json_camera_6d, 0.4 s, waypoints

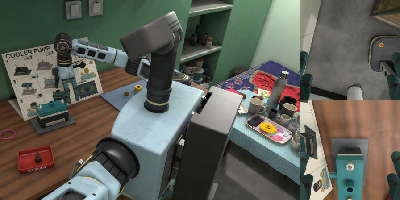R -362 -36 1204, -11 83 55, 60 50 -63, 112, tips 18 -66 132, 19 66 131, -19 66 131, -19 -66 131. L -462 282 559, -11 83 55, 44 -45 78, 112, tips 19 66 131, 19 -66 131, -19 -66 131, -19 66 131. Base. Camera 811, 11 -83 -55
{"right": {"position": [-0.362, -0.036, 1.204], "rotation": [0.795, -0.262, 0.548, 0.597, 0.496, -0.630], "gripper": 0.112, "thumb": [0.018, -0.066, 0.132], "index": [0.019, 0.066, 0.131], "middle": [-0.019, 0.066, 0.131], "ring": [-0.019, -0.066, 0.131]}, "left": {"position": [-0.462, 0.282, 0.559], "rotation": [-0.892, -0.324, 0.317, 0.440, -0.454, 0.775], "gripper": 0.112, "thumb": [0.019, 0.066, 0.131], "index": [0.019, -0.066, 0.131], "middle": [-0.019, -0.066, 0.131], "ring": [-0.019, 0.066, 0.131]}, "base": [0.000, 0.000, 0.000]}

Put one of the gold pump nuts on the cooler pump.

{"right": {"position": [-0.326, -0.045, 1.222], "rotation": [0.787, -0.270, 0.555, 0.608, 0.493, -0.622], "gripper": 0.089, "thumb": [0.019, -0.051, 0.131], "index": [0.019, 0.050, 0.131], "middle": [-0.019, 0.051, 0.131], "ring": [-0.019, -0.050, 0.131]}, "left": {"position": [-0.462, 0.282, 0.559], "rotation": [-0.892, -0.324, 0.317, 0.440, -0.454, 0.775], "gripper": 0.112, "thumb": [0.019, 0.066, 0.131], "index": [0.019, -0.066, 0.131], "middle": [-0.019, -0.066, 0.131], "ring": [-0.019, 0.066, 0.131]}, "base": [0.000, 0.000, 0.000]}
